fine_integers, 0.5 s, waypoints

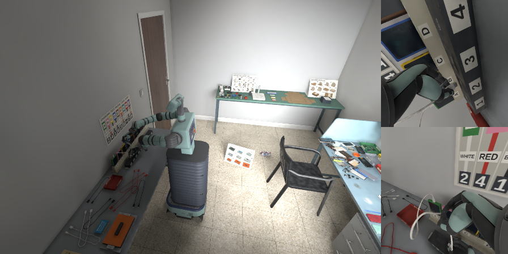R 555 135 1028, -21 69 -69, 98 19 -11, 0, tips 14 34 90, 16 45 91, 5 38 54. L 556 111 850, 15 90 -41, -99 16 -1, 1, tips 15 -30 104, 17 -45 105, 6 -43 104. Base. Camera -353 1381 2147, 18 -81 -55, -98 -21 -1
55520,13465,102842,-15743,-18213,-5447,0,1428,3436,9044,1605,4542,9140,546,3784,5388,55577,11103,84958,-13718,15980,8724,140,1535,-2998,10416,1746,-4483,10488,596,-4314,10446,0,0,0

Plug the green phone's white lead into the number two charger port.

54898,20020,110313,-15748,-18218,-5440,0,1492,3857,8879,1658,4199,8957,548,3787,5381,55401,17523,92367,-14275,15620,9204,0,1735,-5998,8916,1617,-2538,9451,451,-3365,9914,0,-4,-3
